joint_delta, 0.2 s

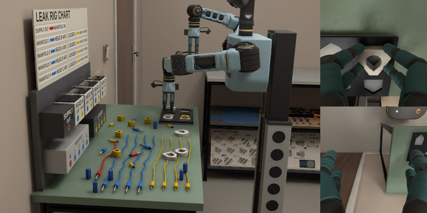R joints 53 117 -25 129 -58 103 115, 273 -388 286, 0 0 -100, 0 100 0, 112, tips 19 -66 131, 19 66 131, -19 66 131, -19 -66 131. L joints 81 -14 -97 68 -96 82 -8, 392 -156 31, 0 0 -100, -1 -100 0, 28, tips 19 22 131, 19 -22 131, -19 -24 131, -19 24 131. Torso joints 709. Base. Camera 307 1785 542, 6 -97 -25, -100 -7 2

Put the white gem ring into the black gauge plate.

L499501499502499499501487t500499500i500499500m500499500r500499500 B500500500
